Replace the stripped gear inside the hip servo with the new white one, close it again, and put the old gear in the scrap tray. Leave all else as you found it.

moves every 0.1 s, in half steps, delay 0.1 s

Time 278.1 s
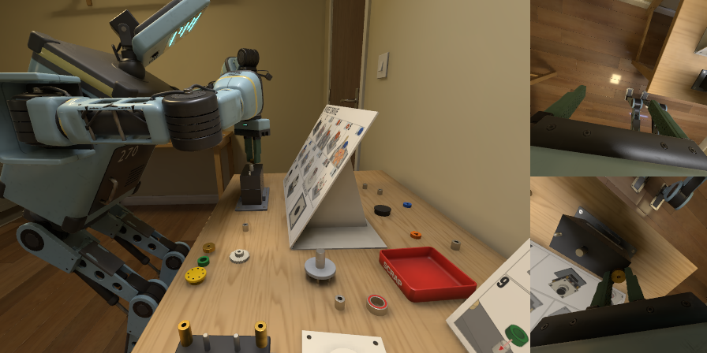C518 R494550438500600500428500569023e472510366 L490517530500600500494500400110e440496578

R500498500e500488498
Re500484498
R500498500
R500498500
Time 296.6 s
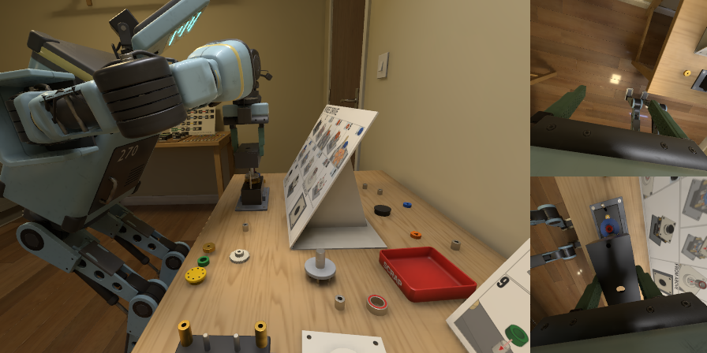C518 R493539408500600500600500495056e462500341 L490517530500600500494500400110e440496578

R497498433
R498500427
R500504423
R501504418
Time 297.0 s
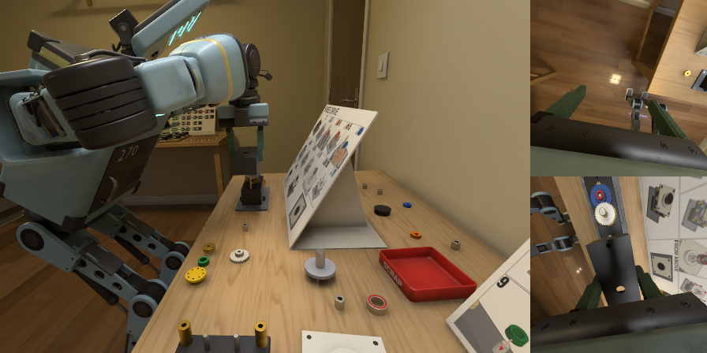C518 R492539393500600500600500495056e455501330 L490517530500600500494500400110e440496578

R504504416e455502454
R507506417e453500456
R507508417
R504510416
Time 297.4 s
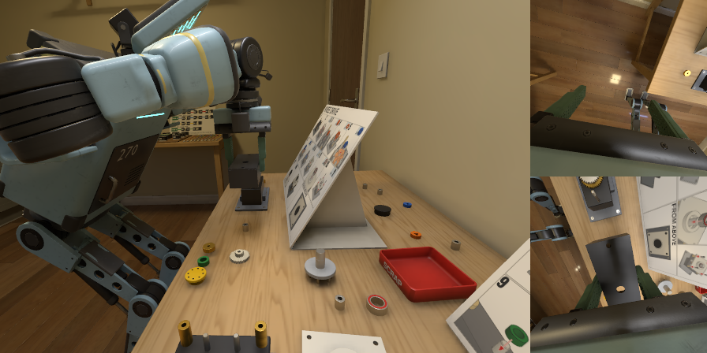C518 R494540375500600500600500495056e445502320 L490517530500600500494500400110e440496579

R504510414
R504508416
R505508418
R505510418
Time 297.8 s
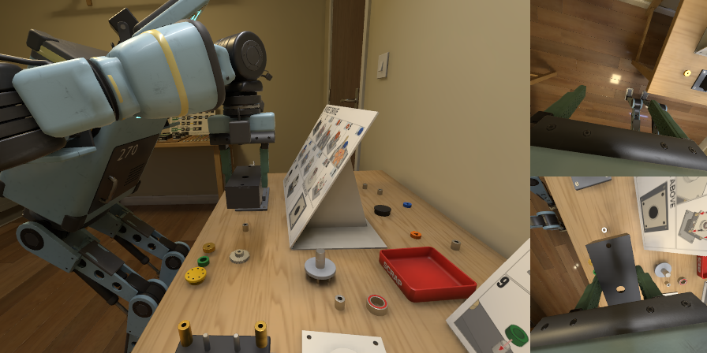C518 R495542357500600500600500495056e436504312 L490517530500600500494500400110e439496579

R505510418
R505510420
R506514426
R504528436
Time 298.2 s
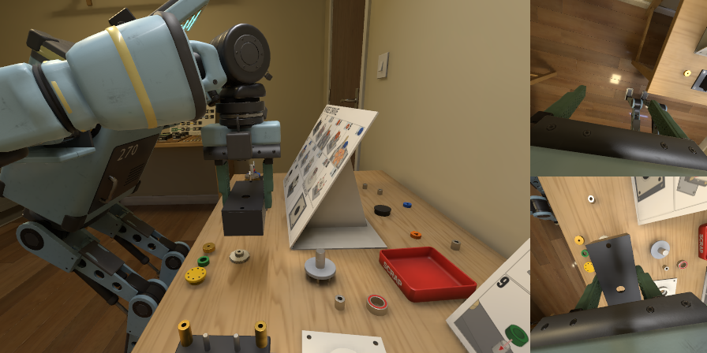C518 R496544339500600500600500495056e428506308 L490517530500600500494500400110e439496579

R504542448
R501554463
R498558480
R499556492
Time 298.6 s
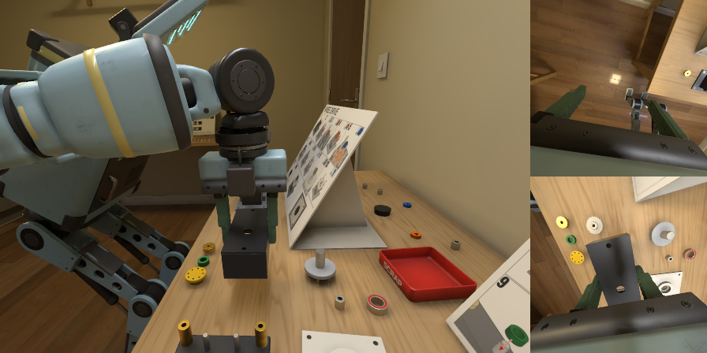C518 R497554329500600500600500495056e424509306 L490517530500600500494500400110e439496579

R498550500e493508497
R498544500e498504498
R500538500
R502530500
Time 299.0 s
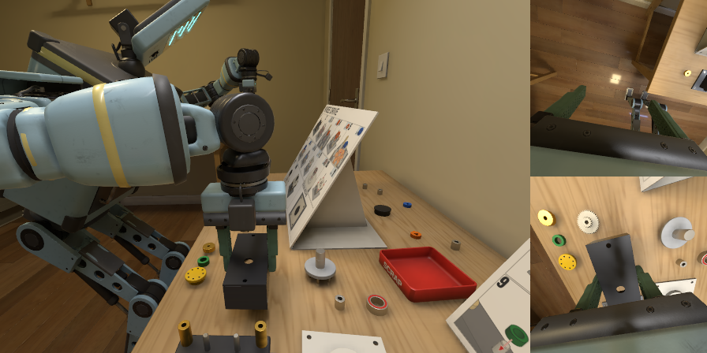C518 R496565329500600500600500495056e423511305 L490517530500600500494500400110e440496578

R502524502
hold
R500504500
hold
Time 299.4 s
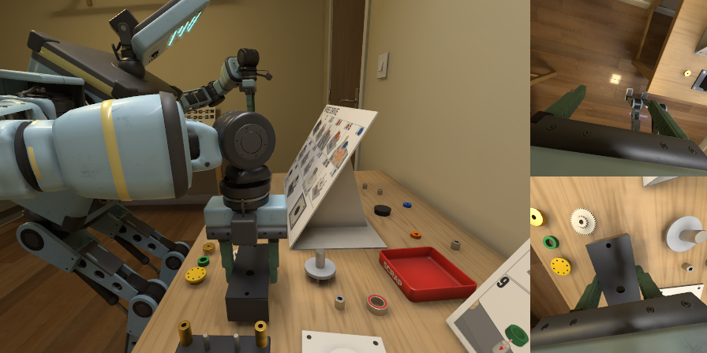C518 R497569329500600500600500495056e423512306 L490517530500600500494500400110e440496578

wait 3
R500502500
R500506500
R500506500
R500506500
R500506500
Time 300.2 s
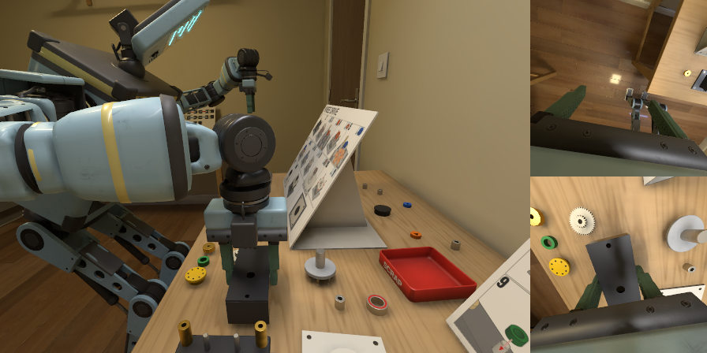C518 R497570329500600500600500494056e423513306 L490517530500600500494500400110e440496578

R500508500
R500508500
R498508500
R498508500
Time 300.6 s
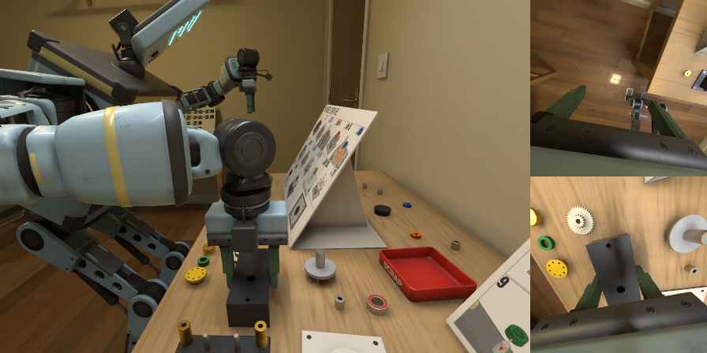C518 R497572329500600500600500495056e423513306 L490517530500600500494500400110e440496578

R500508500
R500500500
hold
hold
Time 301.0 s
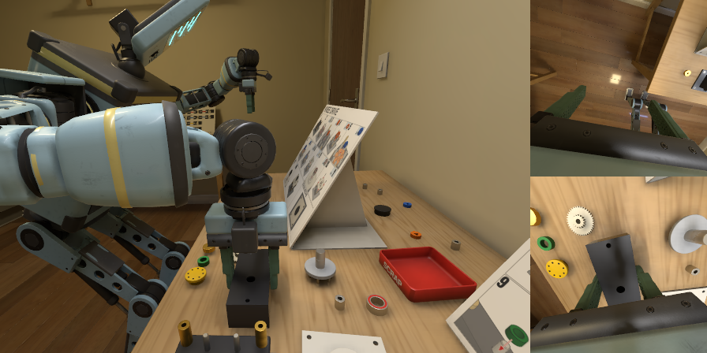C518 R497572329500600500600500495056e423513306 L490517530500600500494500400110e440496578

hold
hold
hold
R500500500500500500515
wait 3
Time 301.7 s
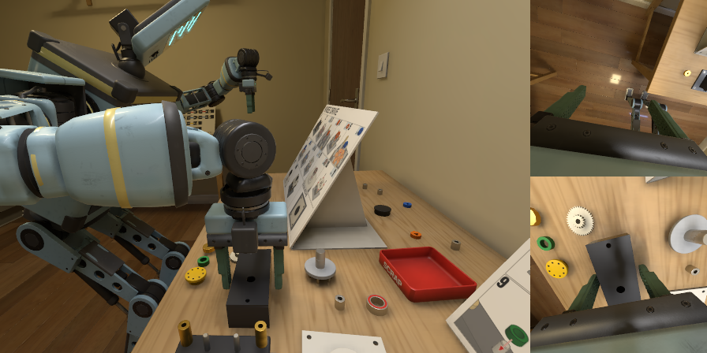C518 R497572329500600500600500495071e423513306 L490517530500600500494500400110e440496578

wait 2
R500490500
R500480500
R500470500
R500464500
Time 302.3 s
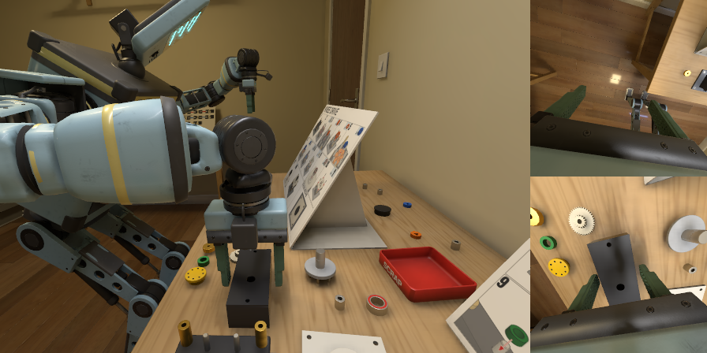C518 R497570329500600500600500495071e423513306 L490517530500600500494500400110e440496578

R500456500
R502450500
R501446504
R498444513
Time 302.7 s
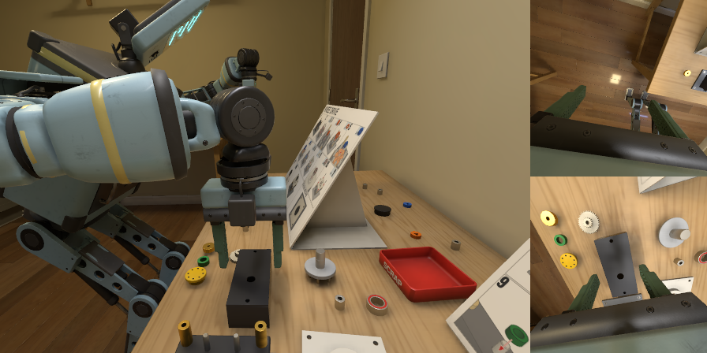C518 R497561328500600500600500495071e423510306 L490517530500600500494500400110e440496578

R497448527
R496454542
R497468558
R497480570
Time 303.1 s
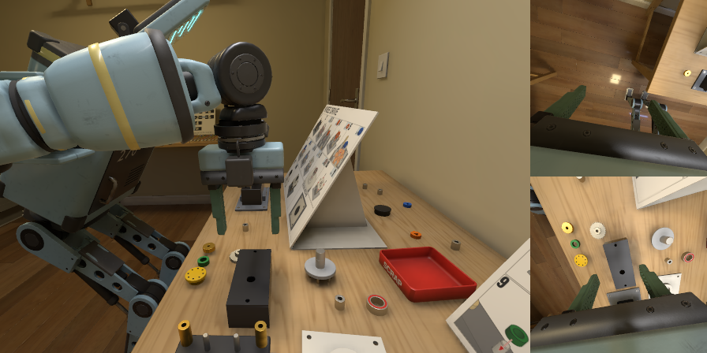C518 R496549334500600500600500495071e425508306 L489517530500600500494500400110e440496578

R496488576e529490515
R497492578
R495492580
R494490585
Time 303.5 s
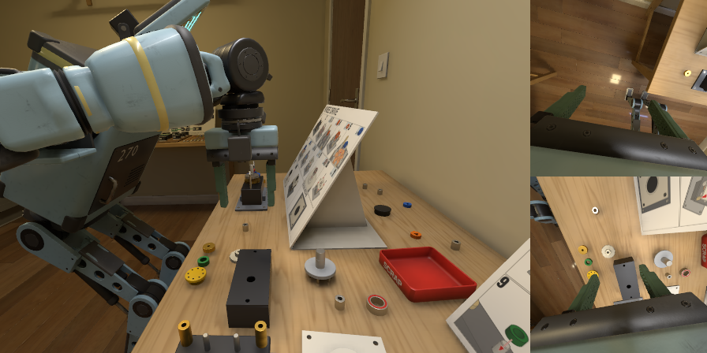C518 R495546350500600500600500494071e431506309 L490517530500600500494500400110e440496578

R494488587
R496488586
R496488586
R496488586e546488538
